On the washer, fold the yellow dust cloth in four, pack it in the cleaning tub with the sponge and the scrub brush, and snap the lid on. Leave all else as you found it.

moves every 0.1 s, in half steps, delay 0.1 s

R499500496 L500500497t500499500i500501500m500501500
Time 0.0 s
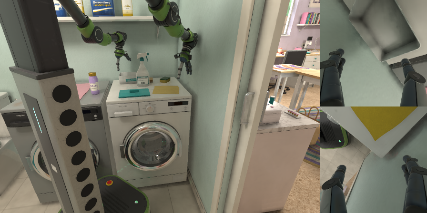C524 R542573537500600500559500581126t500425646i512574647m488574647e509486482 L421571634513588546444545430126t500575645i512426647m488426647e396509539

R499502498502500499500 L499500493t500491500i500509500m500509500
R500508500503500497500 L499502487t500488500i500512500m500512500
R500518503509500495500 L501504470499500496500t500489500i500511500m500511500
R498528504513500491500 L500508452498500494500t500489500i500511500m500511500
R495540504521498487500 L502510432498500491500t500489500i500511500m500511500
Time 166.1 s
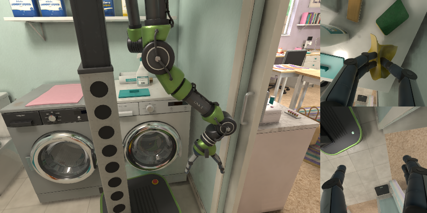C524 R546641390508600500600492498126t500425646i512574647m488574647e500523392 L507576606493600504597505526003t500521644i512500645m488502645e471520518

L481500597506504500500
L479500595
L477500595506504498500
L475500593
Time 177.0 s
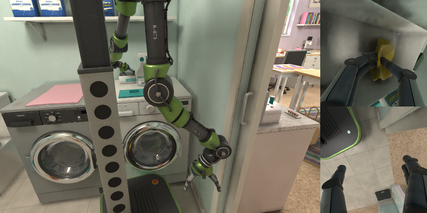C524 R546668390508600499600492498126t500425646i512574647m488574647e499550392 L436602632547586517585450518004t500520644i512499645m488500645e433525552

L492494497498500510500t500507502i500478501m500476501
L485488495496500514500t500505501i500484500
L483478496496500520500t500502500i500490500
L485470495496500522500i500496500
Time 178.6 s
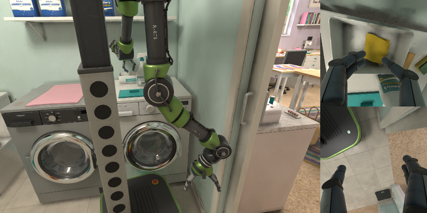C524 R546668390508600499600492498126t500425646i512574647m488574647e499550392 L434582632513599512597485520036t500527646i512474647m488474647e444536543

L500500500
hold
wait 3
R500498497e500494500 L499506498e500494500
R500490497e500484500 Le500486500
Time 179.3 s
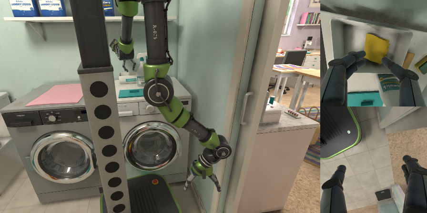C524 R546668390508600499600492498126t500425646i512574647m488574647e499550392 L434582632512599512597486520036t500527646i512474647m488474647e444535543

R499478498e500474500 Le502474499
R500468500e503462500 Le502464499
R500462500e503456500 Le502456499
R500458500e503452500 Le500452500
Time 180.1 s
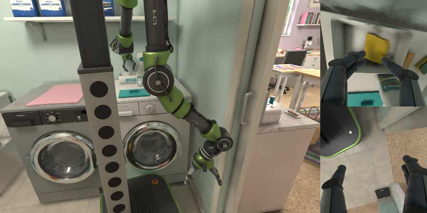C524 R546658390508600499600492498126t500425646i512574647m488574647e500539392 L434582632512599512597486520036t500527646i512474647m488474647e444524543

hold
hold
hold
L502502499500502503500t500503500i500497500m500497500
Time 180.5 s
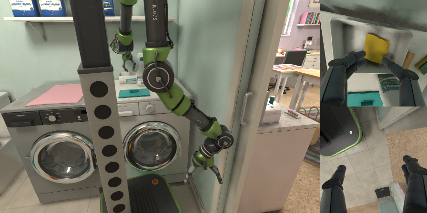C524 R546656390508600499600492498126t500425646i512574647m488574647e500538392 L434582632512599512597486520036t500527646i512474647m488474647e444523543

L503502500500508503500t500509500i500491500m500491500
R500504500 L507500502501516507500
L510500505501526510500
L514500507502534514500
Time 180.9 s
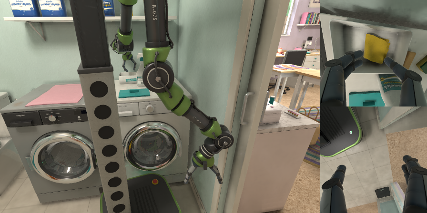C524 R546656390508600499600492498126t500425646i512574647m488574647e500538392 L435582632510599511598489513052t500535646i512466647m488466647e445522544

L517498507503540516500
L517498507506544519500
L518498505506546519500
L518498505507546518500
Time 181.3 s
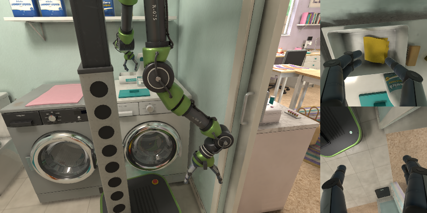C524 R546656390508600499600492498126t500425646i512574647m488574647e500538392 L437581634503599512600498491053t500536646i512465647m488465647e447521547

L519498507507546518500
L519498507510546518500
L518498508510546518500
L519500507509546516500
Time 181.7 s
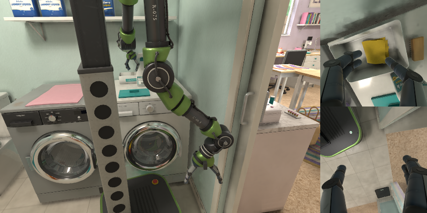C524 R546656390508600499600492498126t500425646i512574647m488574647e500538392 L440581635497599517594508467053t500536646i512465647m488465647e449520549

L518500505509548516500
L521500506508548515500
L521500506508548515500
L522502507508546515500
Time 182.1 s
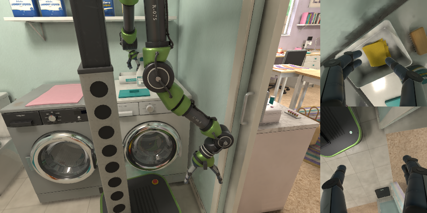C524 R546656390508600499600492498126t500425646i512574647m488574647e500538392 L443580636494597522581518445053t500536646i512465647m488465647e452520550

L524502506506546513500
L524502506506546513500
L524502506506546513500
L522502507506546513500
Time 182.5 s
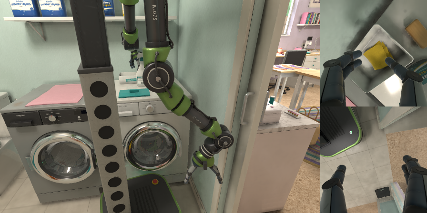C524 R546656390508600499600492498126t500425646i512574647m488574647e500538392 L447580638493596528564525427053t500536646i512465647m488465647e455520550

L524504506508546515500
L525504507508546515500
L524504506509546513500
L524502506509546513500
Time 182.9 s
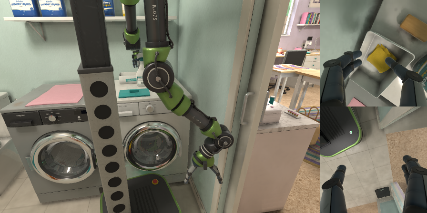C524 R546656390508600499600492498126t500425646i512574647m488574647e500538392 L451580639494594533542533415053t500536646i512465647m488465647e458521550

L524504503509544511500
L524504503506544510500
L525504502505546509500
L524502500504546510500
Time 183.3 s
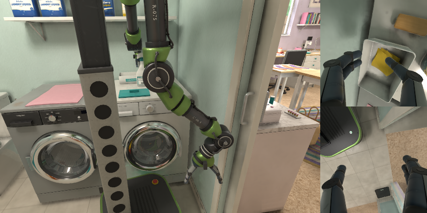C524 R546656390508600499600492498126t500425646i512574647m488574647e500538392 L454580640497592538519538409053t500536646i512465647m488465647e460522549

L526502499501546510500
L524504497498544510500
L524504497495544510500
L526504496494544511500
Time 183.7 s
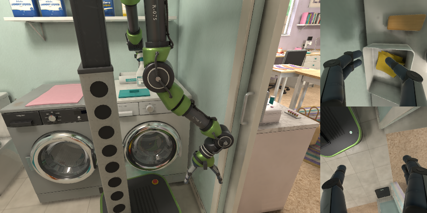C524 R546656390508600499600492498126t500425646i512574647m488574647e500538392 L458580640502592538494538408053t500536646i512465647m488465647e462522549

L527504495492544512500
L526504493491544514500
L527504492491544514500
L526504493492544515500
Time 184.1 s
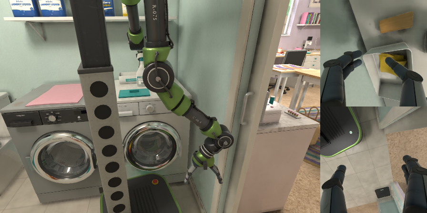C524 R546656390508600499600492498126t500425646i512574647m488574647e500538392 L463580639504594533470533410053t500536646i512465647m488465647e465521550

L527504492493544514500
L527504492493544514500
L527504492492546512500
L526506490491546514500
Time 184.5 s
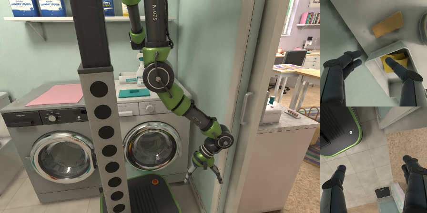C524 R546656390508600499600492498126t500425646i512574647m488574647e500538392 L467581638504596528447526419053t500536646i512465647m488465647e468521550

L525508489489546512500
L525510486486546512500
L527512485485546510500
L525514483484548512500
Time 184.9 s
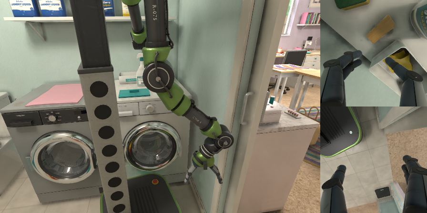C524 R546656390508600499600492498126t500425646i512574647m488574647e500538392 L471582636504598521427517434053t500536646i512465647m488465647e471520551

L525516483484548512500
L525516483482546513500
L527516482482546513500
L527516482483544514500
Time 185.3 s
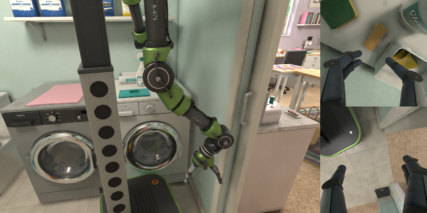C524 R546656390508600499600492498126t500425646i512574647m488574647e500538392 L476584633501600509411505456053t500536646i512465647m488465647e474519552

L527518482485546516500
L524524482486544517500
L522530483486544517500
L518538484489540518500
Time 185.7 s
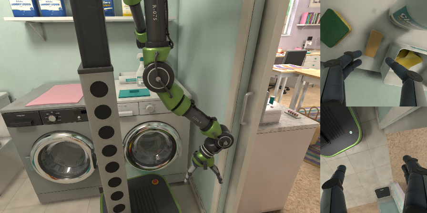C524 R546656390508600499600492498126t500425646i512574647m488574647e500538392 L479587631495600503403496475053t500536646i512465647m488465647e478519551

L514540488490536516500
L509536489493528514500
L505528493495520510500
L503518495497512505500
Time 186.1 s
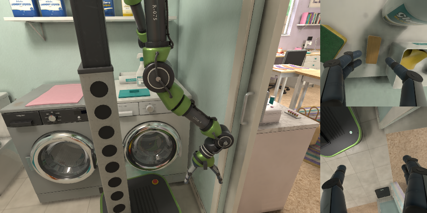C524 R546656390508600499600492498126t500425646i512574647m488574647e500538392 L481592629487599499401487492053t500536646i512465647m488465647e481519551

hold
hold
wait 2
L499506498
L499510498
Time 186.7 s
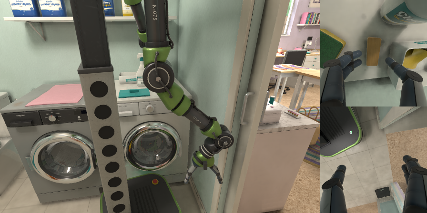C524 R546656390508600499600492498126t500425646i512574647m488574647e500538392 L481593629486599499401486495053t500536646i512465647m488465647e481519551

L499516498
L499520498
L499526498
L497532497
